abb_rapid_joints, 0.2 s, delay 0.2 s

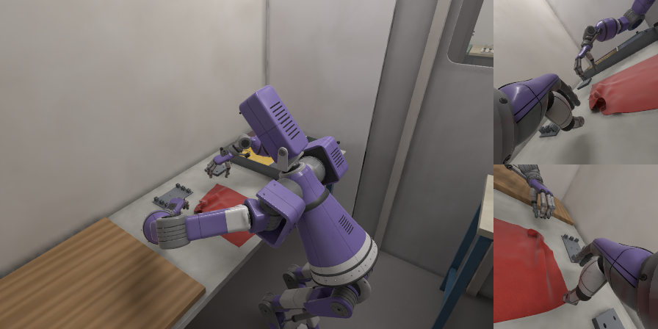R joints 89 47 -50 100 81 -56 -15, 582 -107 886, 15 20 -97, 56 79 25, 69, tips 15 5 124, 21 89 125, 4 89 125, -13 89 122. L joints 141 61 -139 96 22 35 58, 539 179 862, 23 -51 -83, -34 75 -56, 24, tips 15 -27 124, 21 -66 126, 4 -66 125, -13 -67 122. Torso joints 328. Base. Camera -335 856 1760, 52 -68 -52, -80 -59 -2
T_ROB_R: MoveAbsJ [88.9,47.0,-50.3,100.3,81.0,-55.9,-14.7], vmax, fine, tool0;
T_ROB_R: g_MoveTo 69.3;
T_ROB_R: Set_thumb [14.6,4.8,124.5];
T_ROB_R: Set_index [21.1,89.3,125.3];
T_ROB_R: Set_middle [3.8,88.9,125.1];
T_ROB_R: Set_ring [-12.8,89.4,121.8];
T_ROB_L: MoveAbsJ [141.0,61.2,-139.4,96.4,22.0,35.4,57.5], vmax, fine, tool0;
T_ROB_L: g_MoveTo 23.9;
T_ROB_L: Set_thumb [14.6,-27.5,124.1];
T_ROB_L: Set_index [21.0,-66.4,125.5];
T_ROB_L: Set_middle [3.8,-66.3,125.3];
T_ROB_L: Set_ring [-12.9,-67.4,121.9];
Set_torso [328.4];
Set_base [0.0,0.0,0.0];

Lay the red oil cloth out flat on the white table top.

T_ROB_R: MoveAbsJ [88.6,47.0,-50.5,100.1,80.9,-55.7,-14.9], vmax, fine, tool0;
T_ROB_R: g_MoveTo 69.7;
T_ROB_R: Set_thumb [14.6,4.5,124.4];
T_ROB_R: Set_index [21.1,89.0,125.2];
T_ROB_R: Set_middle [3.8,88.2,125.1];
T_ROB_R: Set_ring [-12.7,89.6,121.8];
T_ROB_L: MoveAbsJ [129.7,59.8,-130.6,89.6,22.1,44.9,54.0], vmax, fine, tool0;
T_ROB_L: g_MoveTo 29.8;
T_ROB_L: Set_thumb [14.6,-24.3,124.1];
T_ROB_L: Set_index [21.0,-69.5,125.5];
T_ROB_L: Set_middle [3.8,-69.5,125.3];
T_ROB_L: Set_ring [-12.9,-69.9,121.9];
Set_torso [330.9];
